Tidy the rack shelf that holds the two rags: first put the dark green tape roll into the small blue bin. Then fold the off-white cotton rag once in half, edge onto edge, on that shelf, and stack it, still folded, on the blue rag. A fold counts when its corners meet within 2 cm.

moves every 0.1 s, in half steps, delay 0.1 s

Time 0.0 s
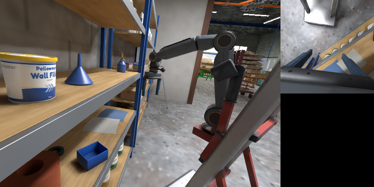C515 R531564501500600500419500441128e617464448

hold
R500502500
R500510500e501510502
R498522501e499522503
R498532501e501534504
R500540500e501540504
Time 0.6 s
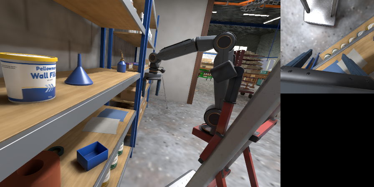C515 R531567502500600500419500441128e617468448

R501550502e501542504
R500554500e497542507
R498550501e499542506
R500544500e501542504
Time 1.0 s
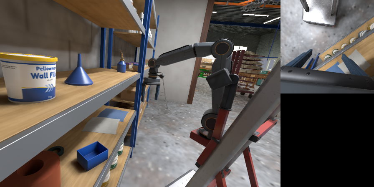C515 R531578502500600500419500441128e617477449

R500542500e502542503
R500538500e502542503
R498540501e502542503
R500544500e501542504
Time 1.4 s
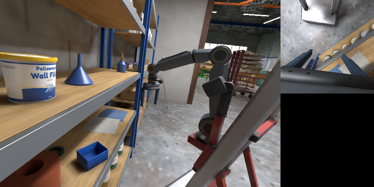C515 R531586502500600500419500441128e617485450

R500544500e501542504
R500542500e502542503
R500540500e502542503
R500542500e502542503
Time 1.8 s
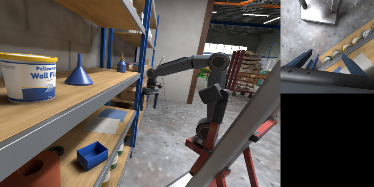C515 R531596502500600500419500441128e618494451

R500542500e502542503
R502542499e502542503
R502540499e502542503
R502540499e502542503
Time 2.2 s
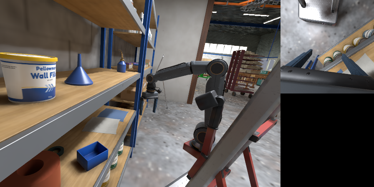C515 R531604502500600500419500441128e618503452

R500542500e502542503
R500542500e502542503
R500542500e503542505
R502536499e505542504
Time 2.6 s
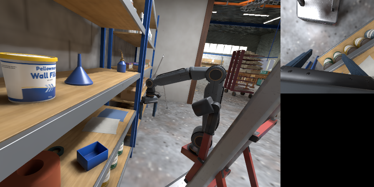C515 R531613502500600500419500441128e619512453

R502528499e507540503
R502516499e506526501
hold
hold
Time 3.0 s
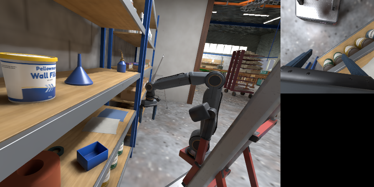C515 R531618502500600500419500441128e620517453

hold
hold
hold
R502500499
Re504510499
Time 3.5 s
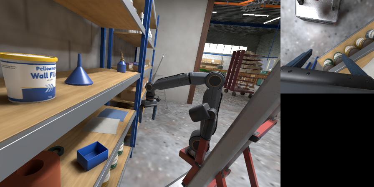C515 R531618502500600500419500441128e620517453

Re506518498
Re507524500
R499498498e507526500
Re507532500
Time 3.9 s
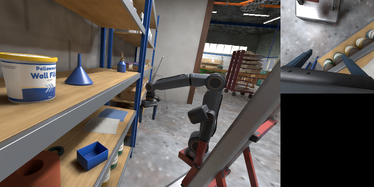C515 R531618501500600500419500441128e621522453

R500498500e508536502
Re508540502
Re508542502
Re507544503
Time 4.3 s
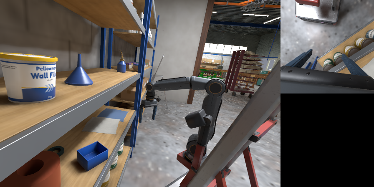C515 R531618501500600500419500441128e623530453

Re507544503
Re505544504
Re503544505
Re503544505
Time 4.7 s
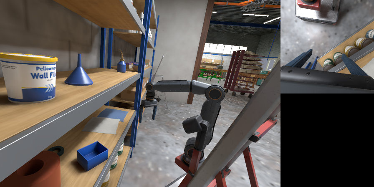C515 R531618501500600500419500441128e625539453

Re503544505
R500500500e502544506
Re500542507
R498502501e499536506
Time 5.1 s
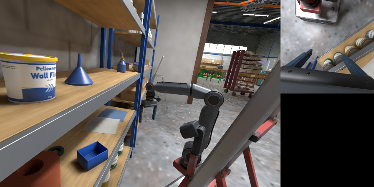C515 R531618501500600500419500441128e626548454

Re499530506
Re499524503
Re499518503
hold
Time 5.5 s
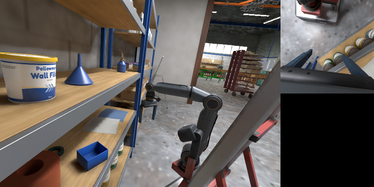C515 R531618501500600500419500441128e626553455

hold
hold
hold
hold
R476504483503496505495
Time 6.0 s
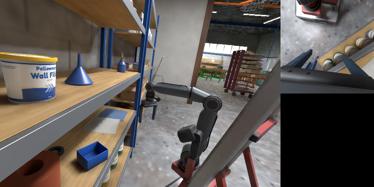C515 R531618501500600500419500441128e626554455

R449504462508494509488
R426504446512490514500
R416506439513488515481
R411506435514488517500
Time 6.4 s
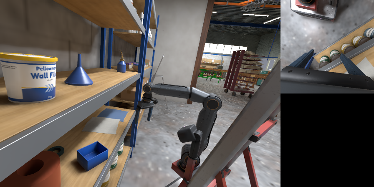C515 R518619492492599508423499436109e625553458

R408506434514488517493
R408504434513488518500
R408504434513488518493
R408504434513488518500
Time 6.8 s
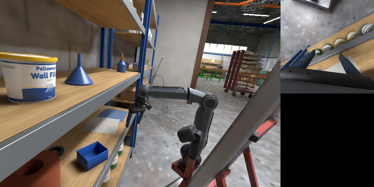C515 R499620478480596517429498430095e618553461

R410506433513488518493
R409504432513488518500
R408504434514488520493
R408504434514488520500
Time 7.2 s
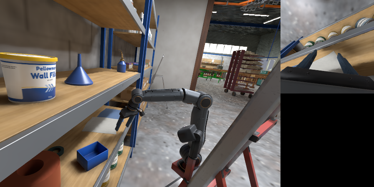C515 R480621465467591524435497424081e608553460

R408504434513486518493
R410504433514486517500
R410502433514488517493
R409502432513488518500
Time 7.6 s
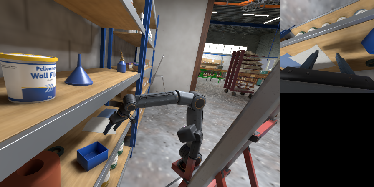C515 R461622451455584530442498418067e595555456

R407502433511488516495
R410502433511488512500
R412502432507488507496
R412500432503490505500
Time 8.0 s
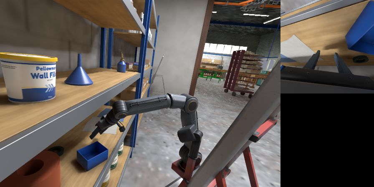C515 R443622437446578532449500414058e580559449

R412500429501490502497
R418500435498492497500
R447500459498494497500
R479500483
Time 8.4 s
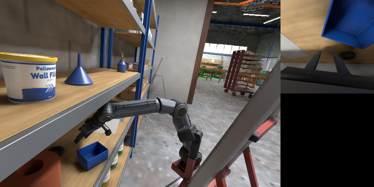C515 R427622424446579529453501412055e564568441

hold
hold
hold
R482496498499488498497
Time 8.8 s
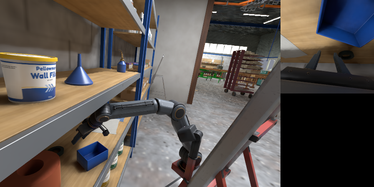C515 R427622424446579529454500411055e564567441

R462494490499478498500
R441494470498476497500
R430492451496480498500
R435494445498486497500
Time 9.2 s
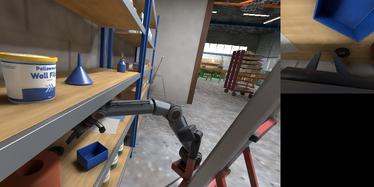C515 R416621419444581519468500405052e555574440

R454494454
R475498471
hold
R499498498
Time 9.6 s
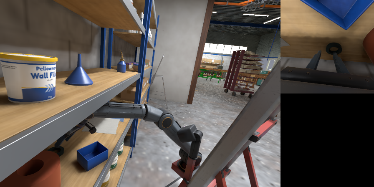C515 R409620412444581517470500404052e546581436

hold
R498502501
R489522505
R481542508
R486550507
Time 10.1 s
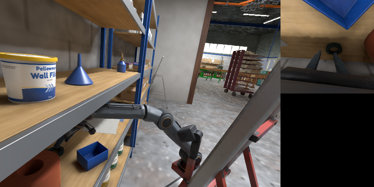C515 R407624413444581517470500404052e545582436

R495540503
R500522500
R502508499
hold
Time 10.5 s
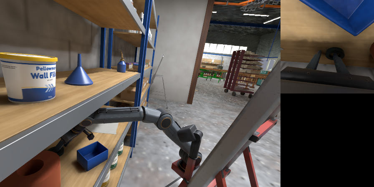C515 R407630413444581517470500404052e546582436

R500500500500500500460
R500500500500500500460
R500500500500500500460
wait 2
R500500500500500500469
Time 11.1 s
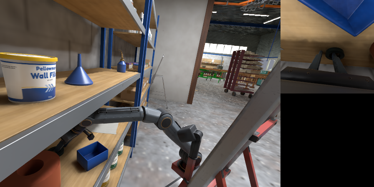C515 R407630413444581517470500404022e546582436

hold
hold
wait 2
R506470505
R515444514501500504500
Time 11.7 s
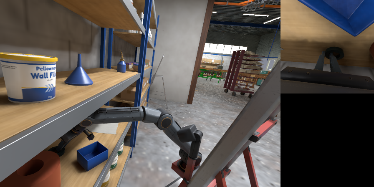C515 R407630413444581517470500404020e546582436

R538432534502502511500
R562446552505502514500
R579448555504504517500
R588456543506506515500
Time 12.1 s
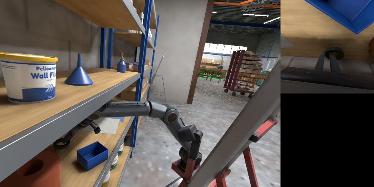C515 R416617421438576520470500405020e563568443

R594466513504508509500
R598474483502512503500
R594486457499514498500
R589496439499516496500
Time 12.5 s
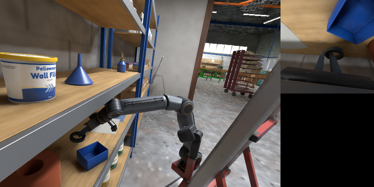C515 R436611422434571525463499407020e581559446

R583500430498516494500
R580500430497514492500
R568500441497512492500
R551500455498510494500
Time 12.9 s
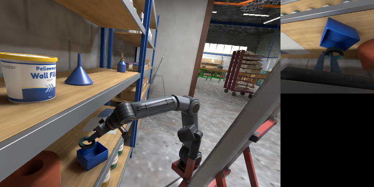C515 R453610409439573531454499411020e586558442

R526500475
R510500490
R502502499
hold
